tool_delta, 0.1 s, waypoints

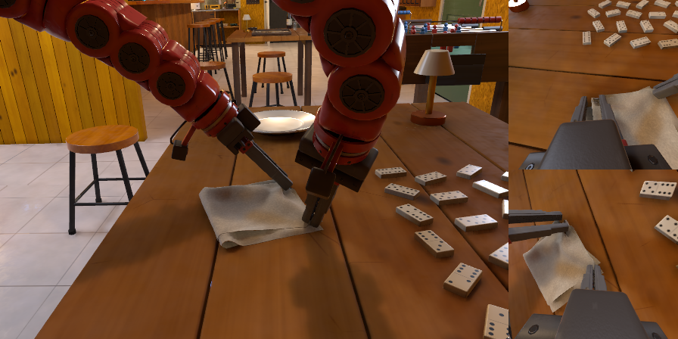R 71 272 485, -14 89 43, 85 33 -42, 2. L 36 270 610, 65 75 12, 18 0 -98, 22. Camera 289, -1 38 92, 100 3 0

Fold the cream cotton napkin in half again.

R499500502500499500498 L499501500500500500488
